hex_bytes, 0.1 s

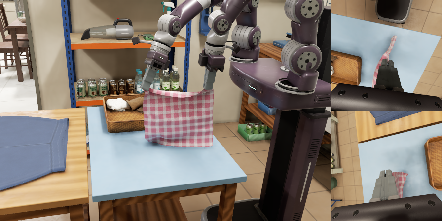R -60 353 1017, -35 89 -30, -29 20 94, 2. L 161 354 1048, -7 99 11, 25 12 -96, 2. Base. Camera 1398, 1 40 92, 100 -3 0

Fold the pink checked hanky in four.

82783C7A580282D7F8FDD7FD77A7C181A7F3800FFA800800800
